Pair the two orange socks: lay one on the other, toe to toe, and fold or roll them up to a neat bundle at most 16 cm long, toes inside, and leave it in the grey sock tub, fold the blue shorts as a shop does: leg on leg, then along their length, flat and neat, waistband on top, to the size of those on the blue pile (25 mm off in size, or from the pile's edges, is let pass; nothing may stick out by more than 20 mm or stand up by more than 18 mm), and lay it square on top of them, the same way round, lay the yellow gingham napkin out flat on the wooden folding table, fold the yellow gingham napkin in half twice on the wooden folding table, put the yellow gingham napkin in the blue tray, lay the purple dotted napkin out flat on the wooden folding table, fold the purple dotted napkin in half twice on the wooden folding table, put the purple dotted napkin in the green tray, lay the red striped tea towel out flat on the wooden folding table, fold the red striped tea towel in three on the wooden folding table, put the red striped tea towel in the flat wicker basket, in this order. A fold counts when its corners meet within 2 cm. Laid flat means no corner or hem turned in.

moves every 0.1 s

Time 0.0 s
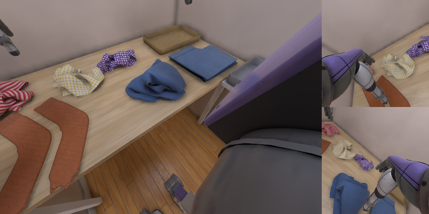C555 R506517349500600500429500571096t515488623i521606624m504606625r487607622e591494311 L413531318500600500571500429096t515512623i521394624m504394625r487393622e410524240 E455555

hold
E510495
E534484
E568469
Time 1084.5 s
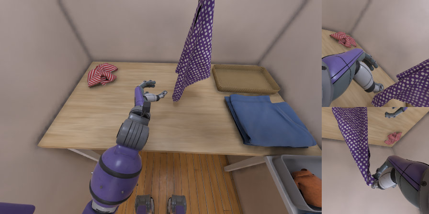C554 R526502351517486598438576521000t512541625i524548625m505552626r490543556e598508285 L498581331568528568571500429050t515486625i523421625m506420625r490460566e453605221 E500554

hold
hold
hold
hold
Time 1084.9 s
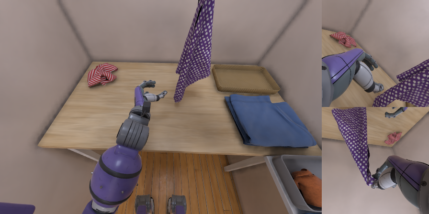C554 R526502351517486598438576521000t512541625i524548625m505552626r490543555e598508285 L498581331568528568571500429050t515486625i523421625m506420625r490460566e453605221 E500554

hold
hold
hold
hold
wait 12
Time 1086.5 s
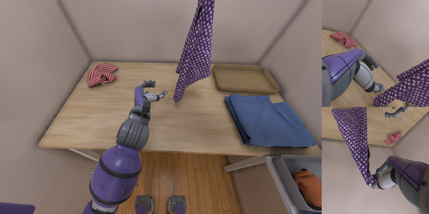C554 R526502351517486598438576521000t512541625i524548625m505552626r490543556e598508285 L498581331568528568571500429050t515486625i523421625m506420625r490460566e453605221 E500554

hold
hold
hold
hold
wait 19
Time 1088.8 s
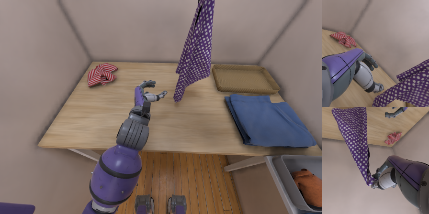C554 R526502351517486598438576521000t512541625i524548625m505552626r490543555e598508285 L498581331568528568571500429050t515486625i523421625m506420625r490460566e453605221 E500554

hold
hold
hold
hold
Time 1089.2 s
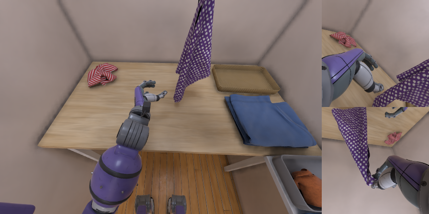C554 R526502351517486598438576521000t512541625i524548625m505552626r490543555e598508285 L498581331568528568571500429050t515486625i523421625m506420625r490460566e453605221 E500554

hold
hold
hold
hold
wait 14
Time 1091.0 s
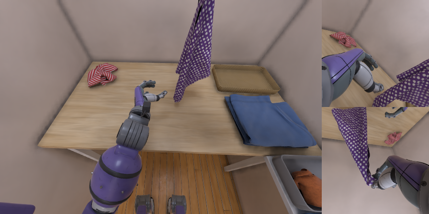C554 R526502351517486598438576521000t512541625i524548625m505552626r490543556e598508285 L498581331568528568571500429050t515486625i523421625m506420625r490460566e453605221 E500554

hold
hold
hold
hold
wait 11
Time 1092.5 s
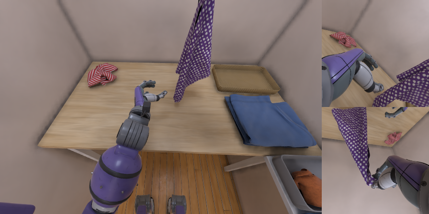C554 R526502351517486598438576521000t512541625i524548625m505552626r490543556e598508285 L498581331568528568571500429050t515486625i523421625m506420625r490460566e453605221 E500554

L501499504501503499500t500497500i500502500m500502500e489499508
L501498509501507498500t500495500i500505500m500505500e477498517
L500498514501510497500t500495500e468497525
L499497517502513497500t500499499i500499500m501500500
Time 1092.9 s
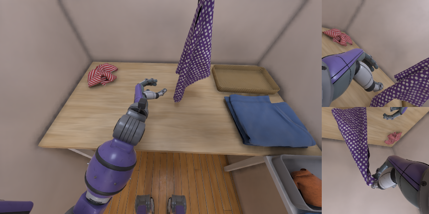C554 R526502351517486598438576521000t512541625i524548625m505552626r490543555e599509285 L498581334574525562564499423042t515481625i523425625m506425625r490460566e445605228 E500554

L500495519502514496500t500492499i500503500m500503500r500499499
L500495519502514496500t500499500i500502500m500502500r500499500
R500500500 L503495518502514497500t500495500i500503500m500503500r500500499
L507495517502513497500t500502500i501500500m500500501r500500501
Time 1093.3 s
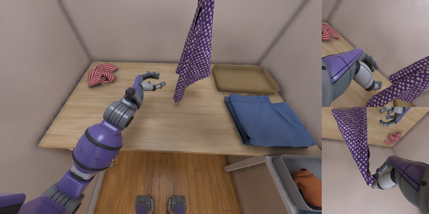C554 R526502351517486598438576521000t512541625i524548625m505552626r490543556e599509285 L499579341587519546547499412036t515478624i523427625m506427625r490459566e430600241 E500554

L510495517502511497500
L513496516501510497500
L515496516501510498500m500500499
L514496516502509498500i499500500
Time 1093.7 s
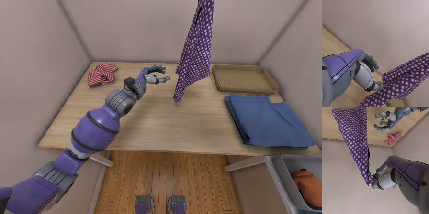C554 R526502351517486598438576521000t512541625i524548625m505552626r490543555e598509285 L505577348594515532533499405038t515479624i524427625m506427626r490459566e424594253 E500554

L511497513501508498500
L508498509500506499500
L504499505
hold
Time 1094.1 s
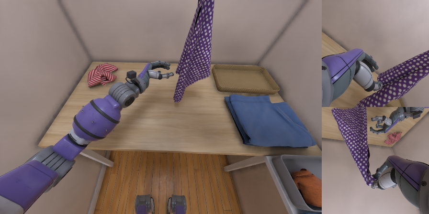C554 R526503351517486598438576521000t512541625i524548625m505552626r490543556e598509285 L509576352596512524524500403038t515479624i523427625m506427625r490459566e422590261 E500554

hold
hold
hold
hold
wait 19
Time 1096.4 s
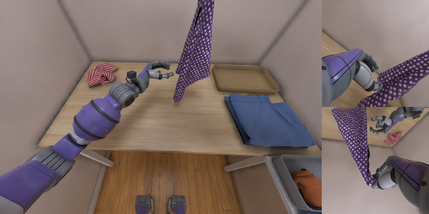C554 R526502351517486598438576521000t512541625i524548625m505552626r490543555e598509285 L509576352596513524525500403038t515479624i523427625m506427625r490459566e422590261 E500554

hold
hold
hold
hold
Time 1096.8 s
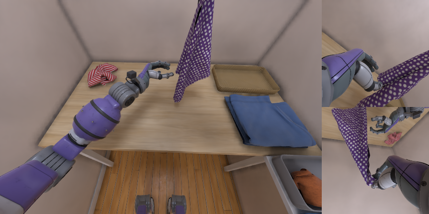C554 R526502351517486598438576521000t512541625i524548625m505552626r490543556e598509285 L509576352596513524525500403038t515479624i523427625m506427625r490459566e422590261 E500554

hold
hold
hold
hold
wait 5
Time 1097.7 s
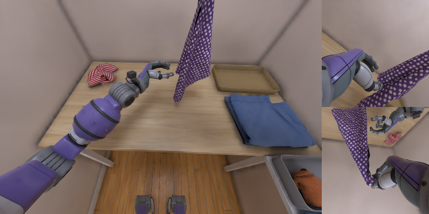C554 R526502351517486598438576521000t512541625i524548625m505552626r490543556e598509285 L509576352596513524525500403038t515479624i523427625m506427625r490459566e422590261 E500554

hold
hold
hold
hold
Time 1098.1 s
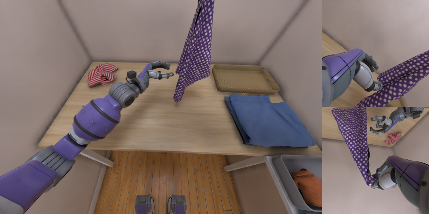C554 R526502351517486598438576521000t512541625i524548625m505552626r490543555e598509285 L509576352596513524525500403038t515479624i523427625m506427625r490459566e422590261 E500554

L503500500
L507500500
L510500501
L513500501
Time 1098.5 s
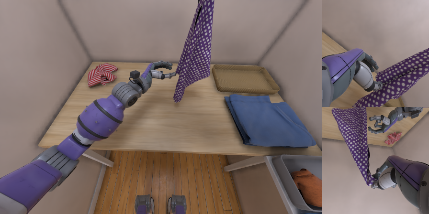C554 R526502351517486598438576521000t512541625i524548625m505552626r490543555e598509285 L512576352596512524525500403038t515479624i523427625m506427625r490459566e425590261 E500554

L514499501
L514499501
L513500502
L512500502
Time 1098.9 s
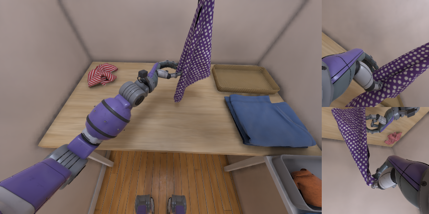C554 R526502351517486598438576521000t512541625i524548625m505552626r490543556e598509285 L518576353596513524525500403038t515479624i523427625m506427625r490459566e430592263 E500554

L510499501
L507500500e505500502
L504500500e501499502
hold
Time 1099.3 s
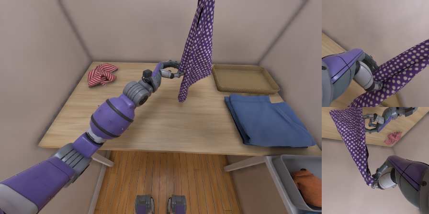C554 R526503351517486598438576521000t512541625i524548625m505552626r490543556e598509285 L520575353596513524525500403038t515479624i523427625m506427625r490459566e433592264 E500554

hold
hold
hold
hold
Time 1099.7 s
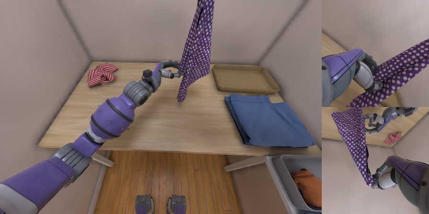C554 R526503351517486598438576521000t512541625i524548625m505552626r490543555e598509285 L520575353596513524525500403038t515479624i523427625m506427625r490459566e433592264 E500554

Lt500496500i500504500m500504500
hold
Li500504500m500504500
Lt500497500i500504500m500504500
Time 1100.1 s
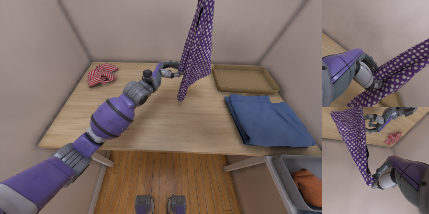C554 R526503351517486598438576521000t512541625i524548625m505552626r490543555e598509285 L520575353596513524525500403030t515475624i523431625m506431625r490459566e433592264 E500554

Lt500497500i500504500m500504500
Lt500497500i500504500m500504500
Lt500497500i500504500m500504500
Lt500497500i500504500m500504500
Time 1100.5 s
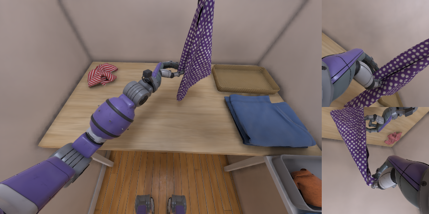C554 R526503351517486598438576521000t512541625i524548625m505552626r490543556e598509285 L520575353596513524525500403021t515472624i523436625m506436625r490459566e433592264 E500554

Lt500497500i500504500m500504500
Lt500496500i500504500m500504500
Li500504500m500504500
Lt499496500i500505500m500504500
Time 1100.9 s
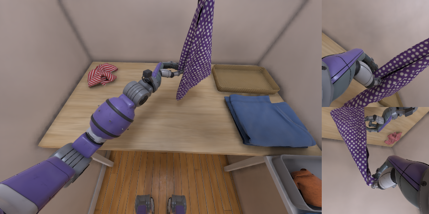C554 R526503351517486598438576521000t512541625i524548625m505552626r490543555e598509285 L520575353596513524525500403012t516468624i523442625m506441625r490459566e433592264 E500554

Lt499496500i500505500m500504500
Lt500496500i500505500m500504500
Lt500496500i500505500m500504500
Lt500496500i500505500m500505500
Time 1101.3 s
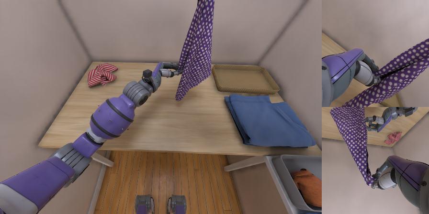C554 R526503351517486598438576521000t512541625i524548625m505552626r490543555e598509285 L520575353596513524525500403002t515463624i524447626m506446625r490459566e433592264 E500554

Lt500496500i500506499m500505500
Lt500495500m500505500
Lt500494500i500504499m500505500
hold
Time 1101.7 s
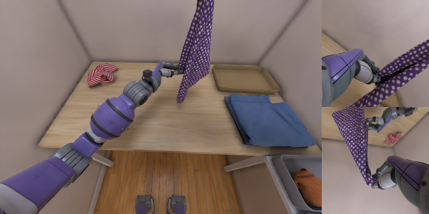C554 R526503351517486598438576521000t512541625i524548625m505552626r490543556e598509285 L520575353596513524525500403000t515463626i525450626m506450627r490459566e433592264 E500554

Lt501490497i498505498m500504497r500500499
Lt501483494i497507497m499508495r500500497
Lt502479493i497509497m499510495
Lt502479493r500500497
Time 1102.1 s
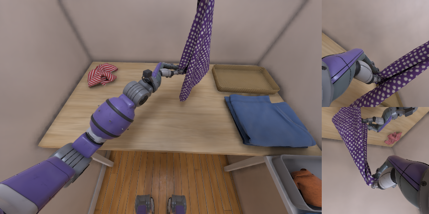C554 R526503351517486598438576521000t512541625i524548625m505552626r490543555e598509285 L520575353596513524525500403000t515463626i525452625m508450626r490459564e433592264 E500554

Lr500500497
Lr500500497
Lr500500497
Lr500499497
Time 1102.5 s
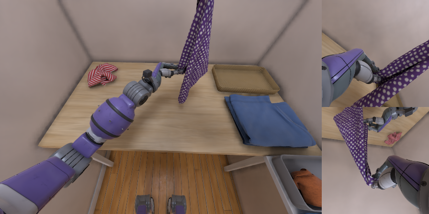C554 R526503351517486598438576521000t512541625i524548625m505552626r490543555e598509285 L520575353596513524525500403000t516463626i525451625m508450627r490459560e433592264 E500554

hold
Lr500499497
hold
Lr500499498
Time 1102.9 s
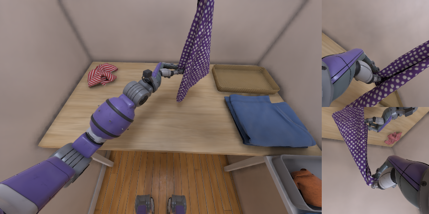C554 R526503351517486598438576521000t512541625i524548625m505552626r490543556e598509285 L520575353596513524525500403000t516463626i525451625m508450627r490458556e433592264 E500554

hold
hold
R501501500500500503500 L496499500502500502500
R502501500500500507500 L492497500503499504500
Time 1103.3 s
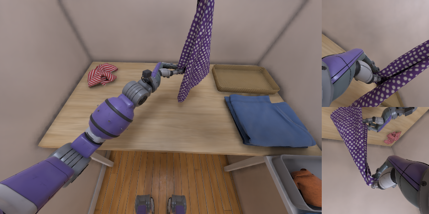C554 R526503351517487598436574521000t512541625i524548625m505552626r490543555e599509284 L519575353596514525525502403000t516463626i525451625m508450627r490457556e432592264 E500554

R503502501500499512500 L488496499504498507500
R504503501501499516500 L485495499505497509500
R505503500501500517500 L484494499505497510500
R505503500501499517500 L483494499505497510500
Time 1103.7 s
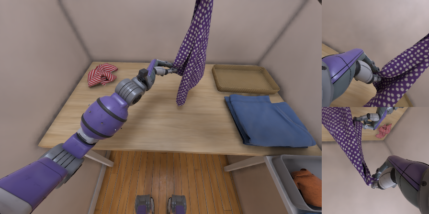C554 R528504351519490598420557521000t512541625i524548625m505552626r490543555e603514282 L513573353592525530528512405000t516463626i525451625m508450627r490457556e428591263 E500554

R504503500501499517500 L483494499506498510500
R505503500501499517500 L483494499506498510500
R505504501500499518500 L484494499505497510500
R505504501500500518500e509512491 L484494499505497510500
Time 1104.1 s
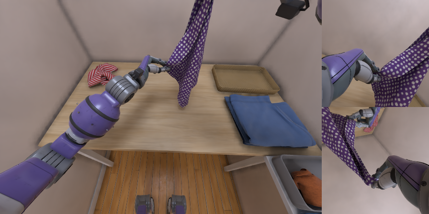C554 R530506351520496598408534520000t513541625i524548625m505552626r490543555e607521279 L505571353586536536529524407000t516463626i525451625m508450627r490457556e422589263 E500554

R504503500501500517500t504521492 L484495499506497510500
R504503500501499517500 L484495499506498510500
R504505500500499517500 L485495499505498510500e485493503
R505503500499500517500 L486491499505497510500e486492504
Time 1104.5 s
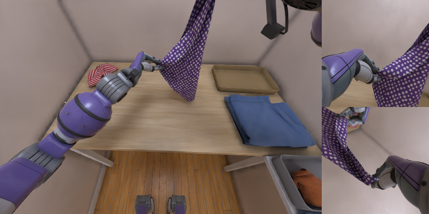C554 R532508351520501598402509520000t513541625i524548625m505552626r490543556e610527276 L498569352579545542528536411000t516463626i525451625m508450627r490457556e416585262 E500554

R505503501498500516500 L489491499505497509500
R506502501498500517500 L490488499505498509500
R507505501497500517500 L490489499505498510500
R507504500497500517500 L490489500505497510500
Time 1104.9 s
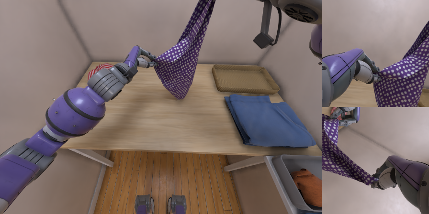C554 R534509352519510598403485520000t513541625i524548625m505552626r490543556e612532273 L493565352570552549525546415000t516463626i525451625m508450627r490457556e412582264 E500554

R506504500497500517500 L491489500505497509500
R506504501497500517500e504508492 L490489499505498509500
R506504501497500517500e504508492 L490488499505498509500
R506504501497500517500 L490489499505497509500
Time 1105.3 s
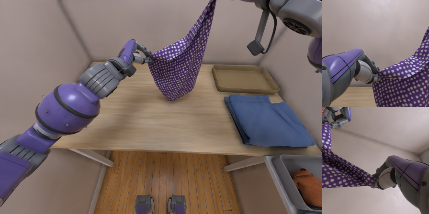C554 R537512352515519597410462521000t513541625i524548625m505552626r490543555e614536270 L489560352560557556521556420000t516463626i525451625m508450627r490457556e409578265 E500554

R506505501497499516500 L491490499505497510500
R507503501497500516500 L491488499505498510500
R507504501497500517500 L491489499505498509500
R506504501497500517500 L490489500505498509500
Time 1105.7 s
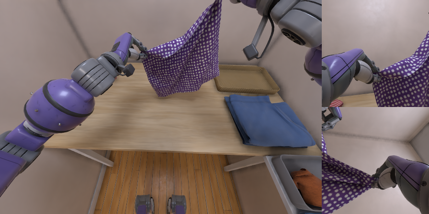C554 R539514352508527596422442523000t513541625i524548625m505552626r490543556e615542267 L484556352550561562516564425000t516463626i525451625m508450627r490457556e406575266 E500554

R506505501496500517500 L491488500505497509500
R506506501495501516500 L491486500505497509500
R506508501494502516500 L492483500505498509500
R506509501493503516500 L493481501505498509500
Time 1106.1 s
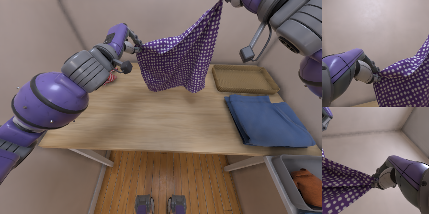C554 R542517353502536593438427530000t513541625i524549625m505552626r490543556e614547265 L480549352539562568509571430000t516463626i525451625m508450627r490457556e404571268 E500554

R506510501493503516500 L493480501505498508500e495486510
R506510501493502515500e499508497 L493480501504497508500e495485509
R505511501492502515500 L493480500504497509500e496486508
R506509501492503515500 L494480500505498509500e496486507
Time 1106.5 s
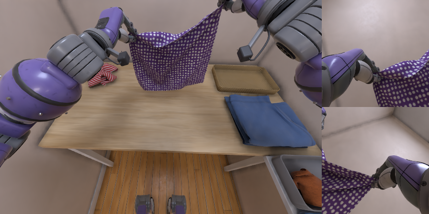C554 R544522353496547588457419541000t513541625i524549625m505552626r490543556e614551264 L477541353529562573502576435000t516463626i525451625m508450627r490457556e402565272 E500554

R506511501492503516500 L493482501505498509500
R506510501493503515500 L493480501505498508500
R506509502493502515500 L493480500504498508500
R506510502493502515500 L494481500504498508500
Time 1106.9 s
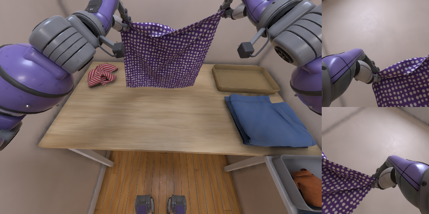C554 R546526353487554583478417551000t513541625i524549625m505552626r490543555e613555262 L473532353519559578494580441000t516463626i525451625m508450627r490457556e401559274 E500554

R505508501494502512500 L495484500504498507500
R503506501495502509500 L496489500503498505500
L498494500
hold
